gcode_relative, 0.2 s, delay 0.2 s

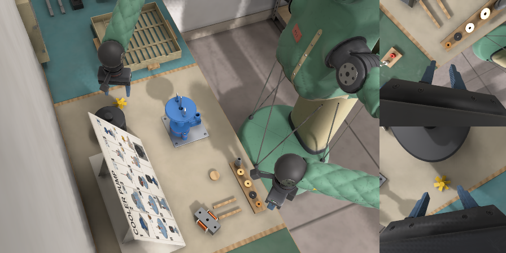R 871 -55 74, 0 0 -100, 92 -38 0, 68. L 525 532 120, 0 2 -100, -76 -65 -1, 34. Base. Camera 987 878 1306, -22 -49 -85, -94 34 5

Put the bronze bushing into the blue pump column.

T2 G91 G1 X-0.8 Y0.7 Z-2.9 A-0.3 B0.2 C0.0 S34.3
